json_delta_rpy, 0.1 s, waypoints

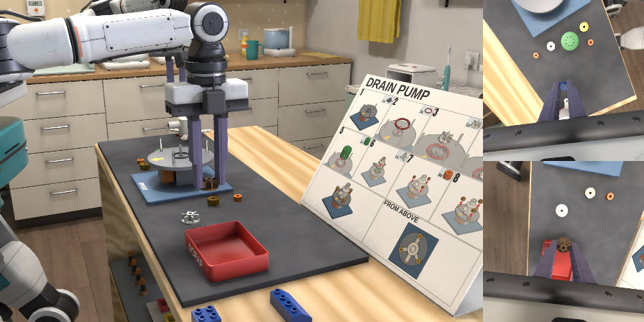R 590 -293 121, 0 0 -100, 94 35 0, 29. L 500 190 157, 0 0 -100, -100 0 0, 14. Camera 613 -1081 416, 4 95 -32, 100 -4 0

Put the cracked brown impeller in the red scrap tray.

{"right": {"position": {"x": 13.6, "y": -38.7, "z": -8.0}, "rotation": {"roll": 0.2, "pitch": -0.2, "yaw": 0.4}, "grip": 0.20}, "left": {"position": {"x": -0.3, "y": -0.5, "z": 0.2}, "grip": 0.00}}
